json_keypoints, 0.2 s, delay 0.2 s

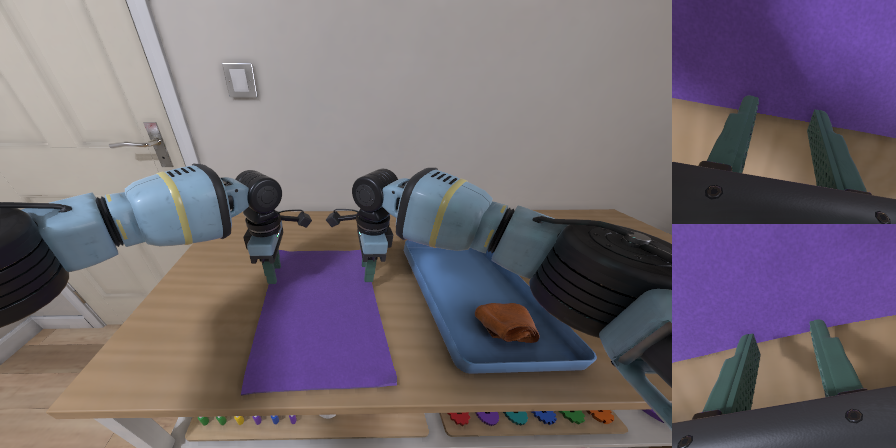R 648 -76 804, 0 0 -100, 100 3 0, 40. L 644 150 802, 0 0 -100, -100 -2 0, 40. Base. Head 0 32. Camera 246 0 1185, 85 0 -53, 0 -100 0
{"right": {"points": [648.0, -76.8, 923.8, 618.3, -77.2, 803.7, 678.4, -75.6, 803.9]}, "left": {"points": [644.2, 149.9, 922.5, 614.5, 149.1, 802.4, 674.3, 150.5, 802.5]}, "base": [0.0, 0.0, 0.000], "head": [0.000, 0.559]}

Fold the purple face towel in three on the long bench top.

{"right": {"points": [647.8, -76.1, 894.3, 618.3, -76.5, 774.2, 678.4, -75.2, 774.5]}, "left": {"points": [644.4, 148.8, 892.6, 614.5, 148.2, 772.6, 674.3, 149.6, 772.7]}, "base": [0.0, -0.1, 0.000]}
